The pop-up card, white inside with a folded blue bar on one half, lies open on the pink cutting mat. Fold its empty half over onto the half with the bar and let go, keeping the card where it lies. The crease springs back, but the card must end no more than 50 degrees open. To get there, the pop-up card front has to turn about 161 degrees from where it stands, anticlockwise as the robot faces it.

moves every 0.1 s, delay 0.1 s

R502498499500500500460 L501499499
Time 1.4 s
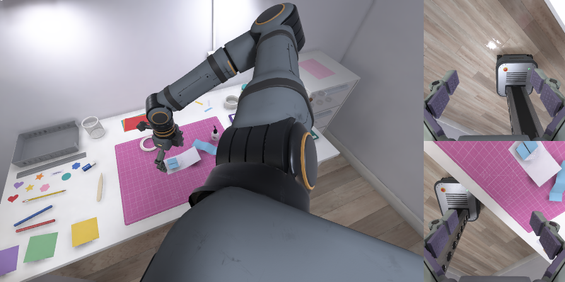C552 R465646347500600500539500592106e534545354 L368666227500600500539500592106e443617195

R501500507498503501460
R500504520494507503460e520535495
R499509531490512505500e527549491
R501513538487514506460e521539492 L501499499
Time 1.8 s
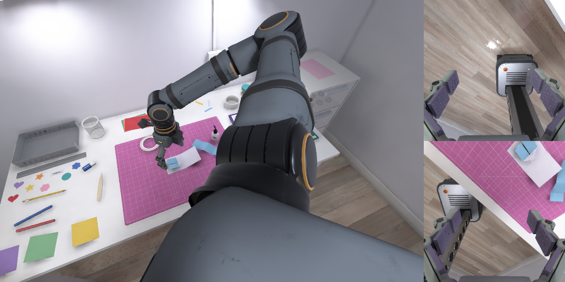C552 R465646350499600496543504590094e537548354 L368666228500600500539500592106e443617196

R503514540486515508460e510521495
R505514540486516510460e500502499
R506513539486516511465e502501499
R508513538487516513500e507516495
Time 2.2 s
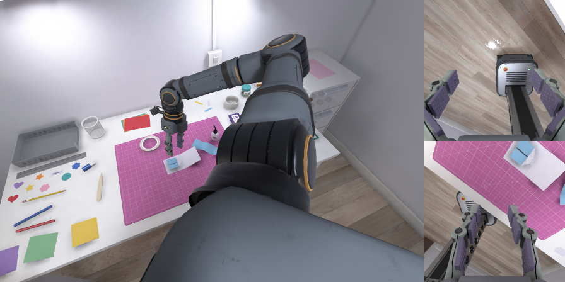C552 R465651363488597481556523580037e541558352 L368666227500600500539500592106e442617195

R510513537488516514500e512528492
R511514534489516515500e513536488
R514517531490516516500e512536487
R515518529492516516500
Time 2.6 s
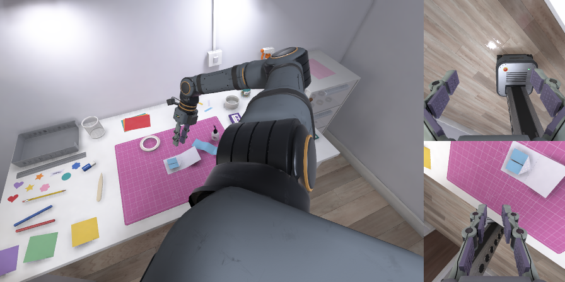C552 R468656375469591471564542564024e544564350 L368666227500600500539500592106e443617195

R517520528493516516500
R518520527494517516500
R521522526495517517500
R524524525497518517500
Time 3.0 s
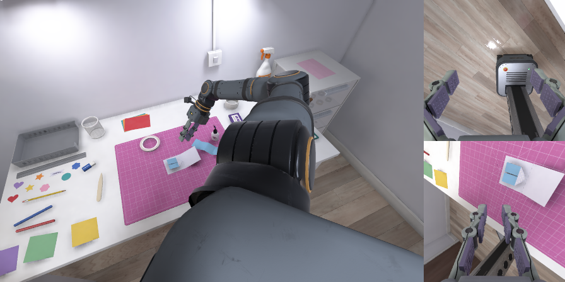C552 R473663385448581471565559548024e547575346 L368666227500600500539500592106e442617195

R527527523499519516500
R530528521500519515500
R532529517501519513500
R532528513501519512500
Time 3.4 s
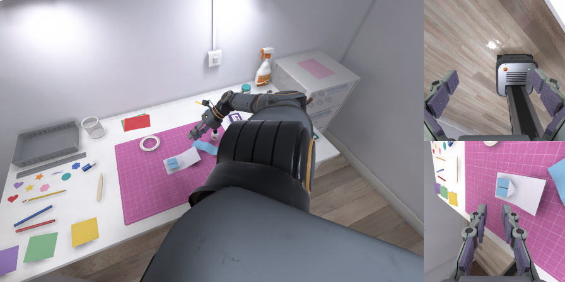C552 R482671392430569482561571534024e547585340 L368666227500600500539500592106e442617195

R526523508502515509500
R517514504
hold
hold
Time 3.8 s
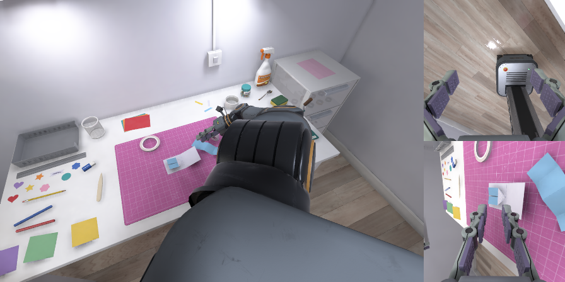C552 R489678396422562494559577526024e546593336 L368666227500600500539500592106e442617195

hold
hold
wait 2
R501497498
R501496498
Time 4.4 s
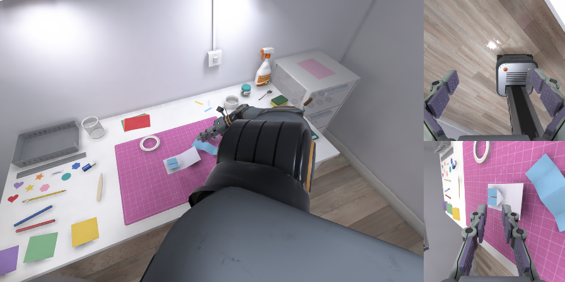C552 R490679396422562494559577526024e546593336 L368666227500600500539500592106e442617195

hold
hold
hold
R500499498
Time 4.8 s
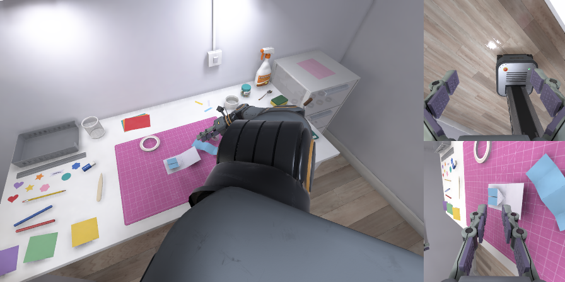C552 R490678396422562494559577526024e547592336 L368666227500600500539500592106e442617195

R500503498e499505500 L500504499e499504501
R500511498e499512500 L500511499e499511501
R501520498e498522500 L500521499e499520501
R501528499e495531499 L501529499e500526500
R501532499e493534499 L501533499e500528500
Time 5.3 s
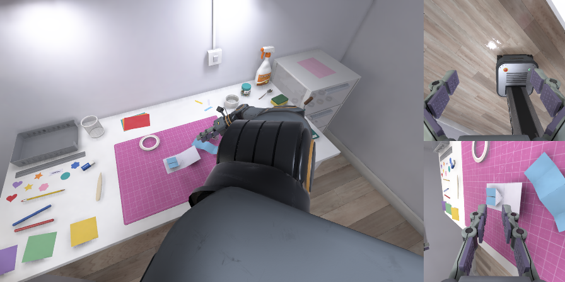C552 R490679396422562494559577526024e547593336 L368666227500600500539500592106e442617196

R500531499e494533499 L501532499e500528500
R500528499e497531500 L500529499e500528500
R500523499e504525501 L501523498e499528500
R501514499e506516502 L501515498e499522501
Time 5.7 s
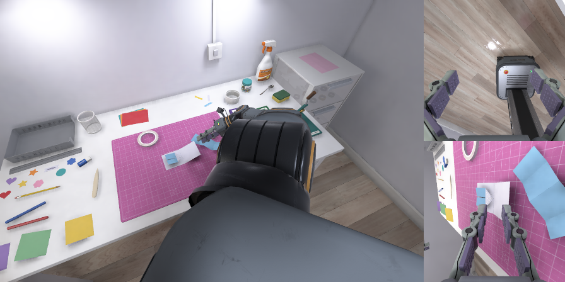C552 R490680395422562494559577526024e545594335 L368668227500600500539500592106e442617195

hold
hold
L500500499
R500499498
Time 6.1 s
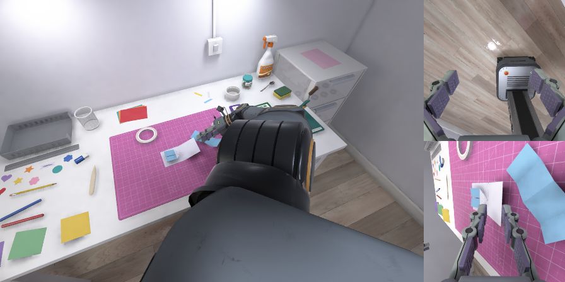C552 R490678396422562494559577526024e547592336 L368666227500600500539500592106e442617195

hold
hold
R494509497
R488518495
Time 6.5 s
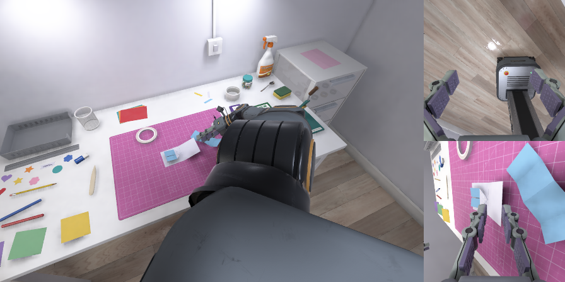C552 R490678396422562494559577526024e547592336 L368666227500600500539500592106e442617195

R483522493
R483519493
R485513493
R489508493
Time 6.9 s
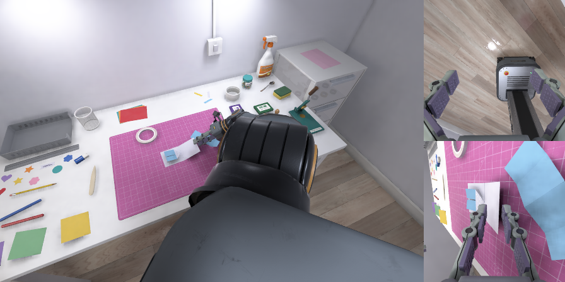C552 R485685394422562494559577526024e540598334 L368666227500600500539500592106e442617195

R492504494
hold
R498500498
hold
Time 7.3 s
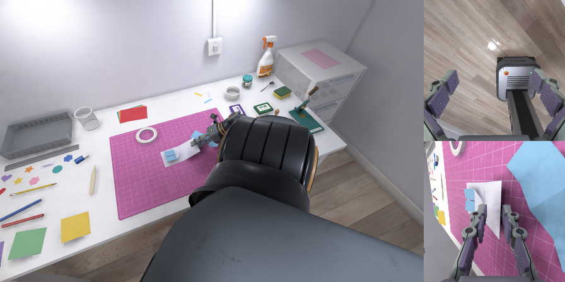C552 R482687393422562494559577526024e538600334 L368666227500600500539500592106e442617196

hold
R500498499500500500476
hold
hold
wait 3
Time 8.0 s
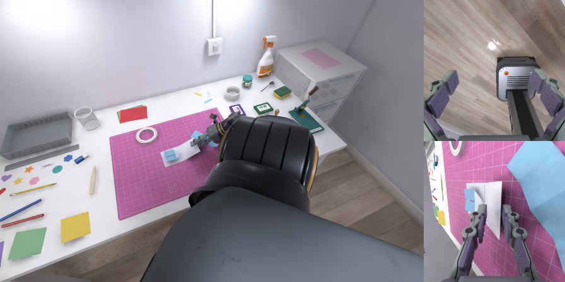C552 R482687393422562494559577526024e538600334 L368666227500600500539500592106e442617195

hold
hold
hold
hold
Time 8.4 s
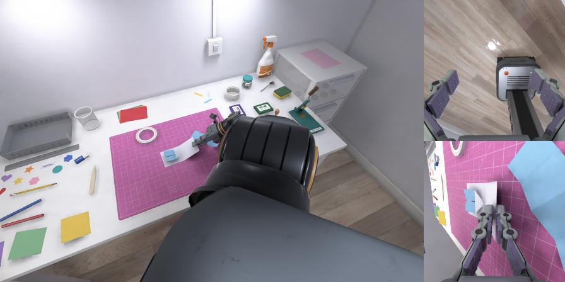C552 R482687393422562494559577526004e538600334 L368666227500600500539500592106e442617196

hold
hold
R499495498502500497500
R496488497503500494500
R491482495506500488500
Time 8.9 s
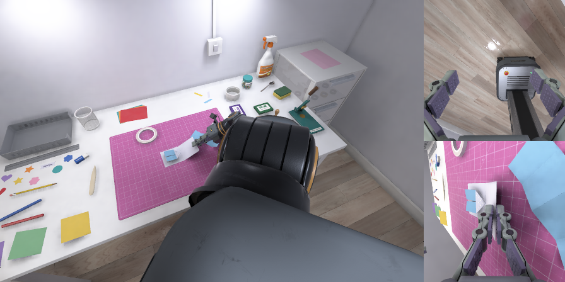C552 R481686393421561494558577525003e538600334 L368666227500600500539500592106e442617196

R487479492508500483500
R484479489509500479500
R482481488509499478500
R483484488509499478500
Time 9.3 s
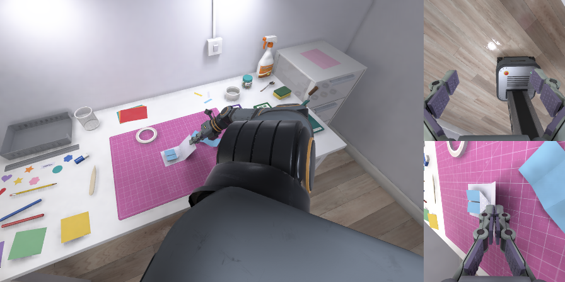C552 R478681392432573500570565530000e550589337 L368666228500600500539500592106e442617196

R483487489509499478500
R484489490509499479500
R484491491510500479500
R485492493511500478500
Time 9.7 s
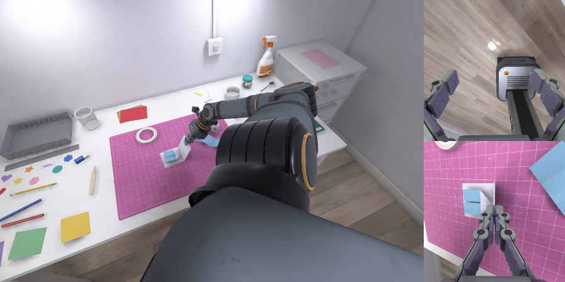C552 R472677388452588506583543536000e551580342 L368666227500600500539500592106e442617196

R485493494511501478500
R485494495511501478500
R485496495511501478500
R484497494511501478500
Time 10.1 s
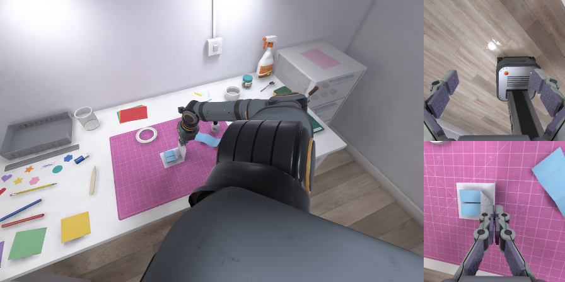C552 R467675386474595516590518540000e547588339 L368666227500600500539500592106e442617196

R484499493511501477500
R483500492511500477500
R483501491511500477500
R483503490511500477500
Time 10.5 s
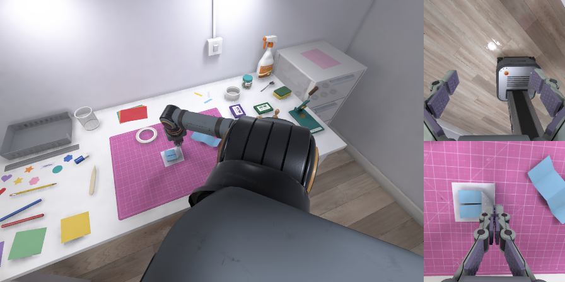C552 R462674385498596527591491540000e534605331 L368666227500600500539500592106e442617196

R483504489510500478500
R484506489510500477500
R484507489510500477500
R485508489510500477500
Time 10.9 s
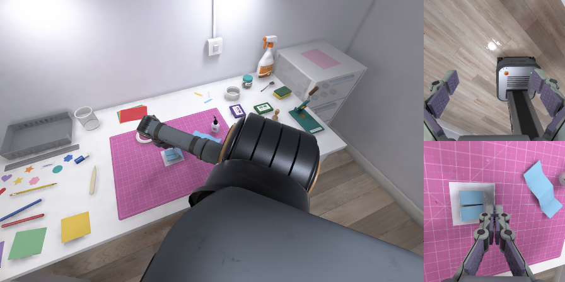C552 R457675383521590538586464537000e515615320 L368666227500600500539500592106e443617196

R485509489509500478500
R486510490509499478500
R486510491509499479514
R490508492506498484500
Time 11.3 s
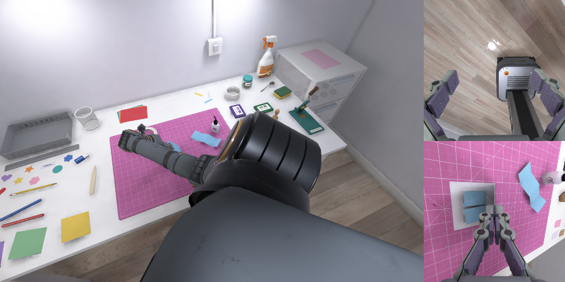C552 R453678381543577546574440531000e496616312 L368666227500600500539500592106e443617196

R494504494
hold
R500501497499499501500
R497504496497500507500
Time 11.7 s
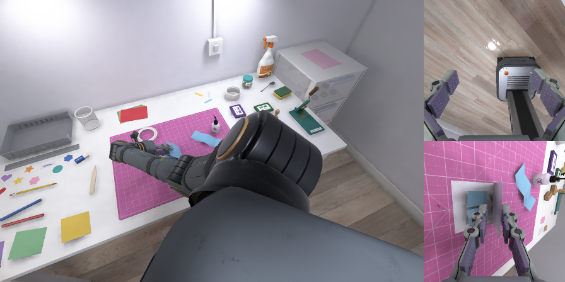C552 R450680379553568551565429528020e486613310 L368666227500600500539500592106e443617196

R493508495494500514505
R489510494492500519500
R489511494490500522509
R491511495490500523500
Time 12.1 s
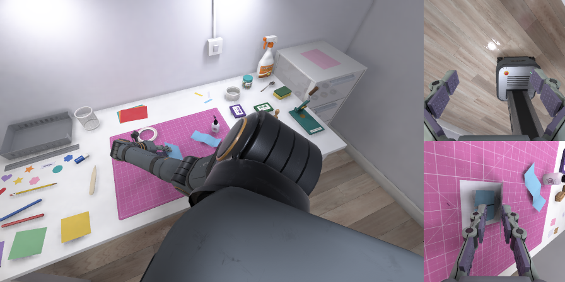C552 R448682378544576548572438531025e490615310 L368666227500600500539500592106e443617196

R492511495490500523506
R494511496490500523500
R495510496490500523506
R497509497489500523500
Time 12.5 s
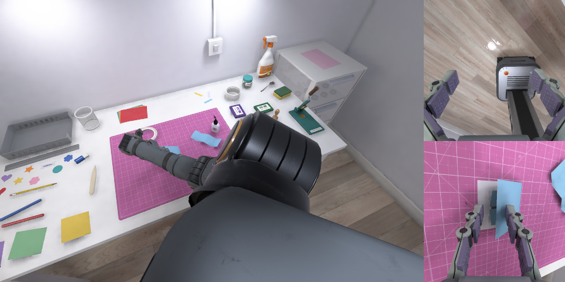C552 R445686377524589539585461536035e499617312 L368666227500600500539500592106e443617196

R499507499490499523500
R501505500490499523500
R502503500490500522500
R502501500492500516500
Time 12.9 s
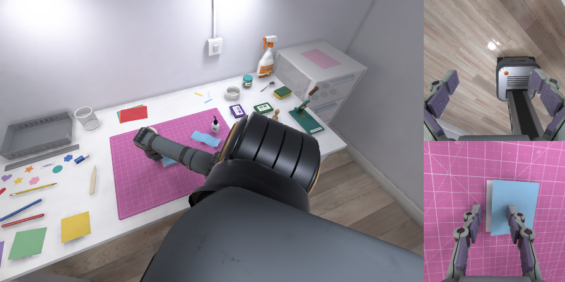C552 R444689376501596529591488540040e511617317 L368666227500600500539500592106e443617196

R502500500
R501499499498500504500
R501499499
hold
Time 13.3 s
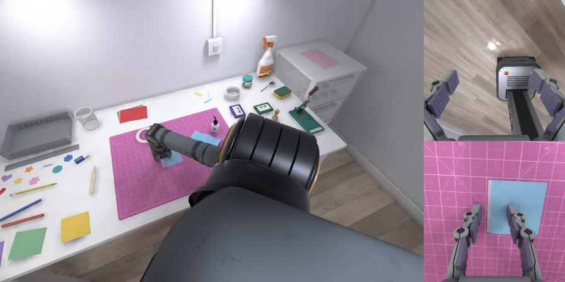C552 R444690376487597522592503540040e517615320 L368666227500600500539500592106e442617196

hold
hold
hold
R501500499
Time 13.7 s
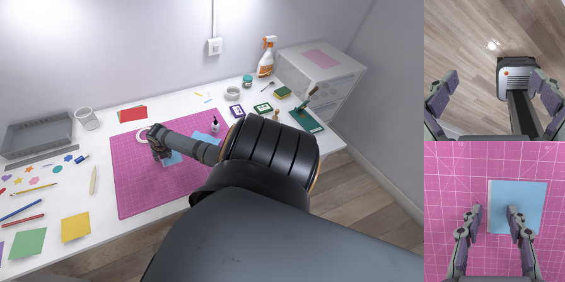C552 R444690376487597522592503540040e518615320 L368666227500600500539500592106e443617196

hold
hold
hold
hold
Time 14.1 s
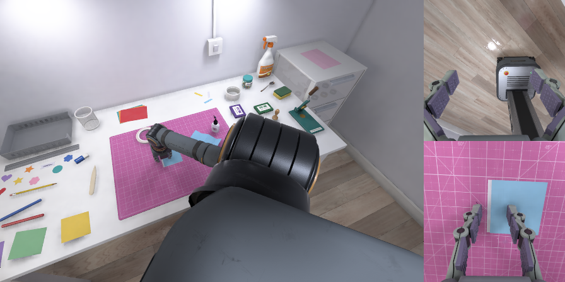C552 R444690376487597522592503540040e518615320 L368666227500600500539500592106e443617196

R502489500
R503478500
R505462502
R507451502500500500540
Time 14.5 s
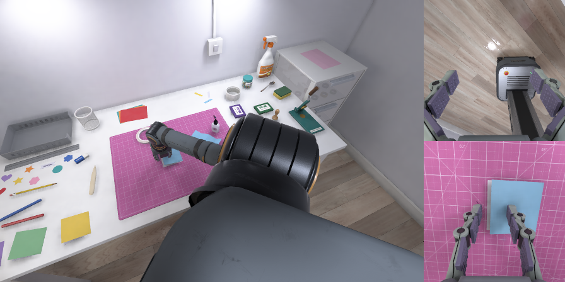C552 R445687376487597522592503540040e519615320 L368666227500600500539500592106e443617196

R508444503500500500540
R509443503500500500540
R508449502500500500540
R507459502500500500540
